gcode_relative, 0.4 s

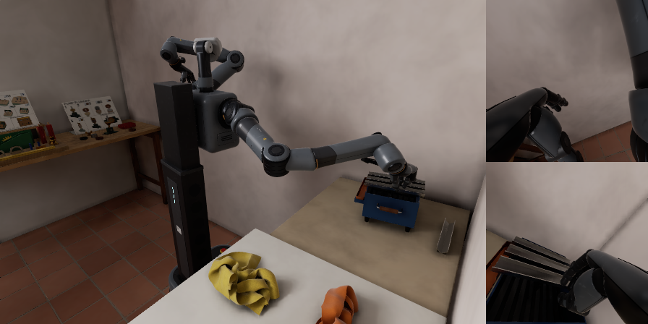R 413 -725 934, 29 3 -96, 96 -7 29, 11, tips 17 33 123, 25 61 124, 6 61 124, -13 40 66. L 142 355 1238, 0 1 -100, -92 -38 0, 96, tips 17 13 122, 29 -106 123, 6 -107 125, -18 -107 121. Base. Camera -605 -1108 1424, 56 74 -37, 79 -62 -4

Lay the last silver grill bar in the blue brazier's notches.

T1 G91 G1 X-11.0 Y-22.9 Z0.7 A3.6 B0.1 C-15.8 S11.7
